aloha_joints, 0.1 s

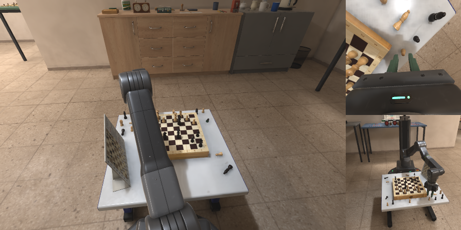R joints -20 69 33 0 78 59, 767 183 459, 0 0 -100, 63 78 0, 28. Torso joints 20. Base. Camera -81 2 1075, 79 1 -61, 1 -100 0
[-0.344, 1.197, 0.575, -0.004, 1.366, 1.026, 0.25, 0.020, 0.000, 0.000, 0.000]

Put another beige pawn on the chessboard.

[-0.343, 1.205, 0.586, -0.004, 1.345, 1.026, 0.25, 0.020, 0.000, 0.000, 0.000]
